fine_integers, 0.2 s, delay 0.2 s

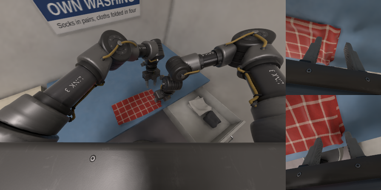R 442 -111 867, 17 12 -98, 43 -90 -3, 48. L 559 -59 867, -19 -5 -98, 43 -90 -4, 48. Base. Head 0 57. Camera 120 0 1415, 54 0 -84, 0 -100 0
44163,-11061,86688,-29777,-6649,-2878,4830,55930,-5937,86695,30435,6866,-3110,4835,0,0,0,12,9987

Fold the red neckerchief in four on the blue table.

44993,-11143,86109,-29917,-7003,-1735,5330,57352,-4597,86696,30433,6864,-3109,5235,-4,0,3,13,9986
